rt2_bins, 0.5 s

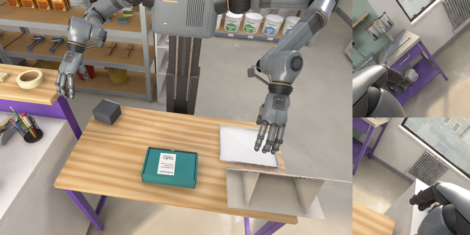R 430 -380 1201, 5 -1 -100, 98 -21 5, 96, tips 17 -13 122, 29 105 124, 6 107 125, -18 107 121. L 590 305 1235, 6 -1 -100, -99 9 -7, 96, tips 17 11 122, 29 -105 124, 6 -106 125, -18 -106 121. Base. Camera 1041 79 1752, -68 -7 -73, -13 99 3

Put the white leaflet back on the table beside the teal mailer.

0 128 128 128 128 128 128 0 128 128 128 128 128 128 128 128 128 128 128 128 150 194 103 131 166 138 58 128 126 128 127 135 128 128 136 128 129 137 128 128 128 128
